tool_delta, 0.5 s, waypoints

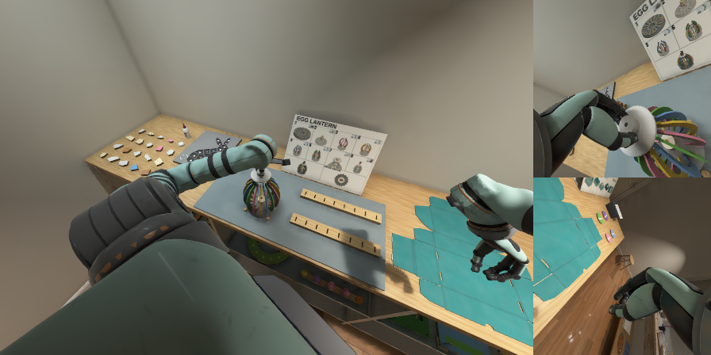R 511 461 115, -13 92 -37, 87 -7 -48, 9, tips 13 28 105, 17 50 105, 4 50 105. L -25 483 461, 0 100 0, 20 0 -98, 23, tips 13 -19 104, 18 -56 105, 3 -53 105. Base. Head 44 48. Camera 717, 0 75 67, 100 0 0

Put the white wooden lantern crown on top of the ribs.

R499499500500500500500t500500500i500500500m500500500 L499501503500500500485t501488497i499509497m500504498 B500500500
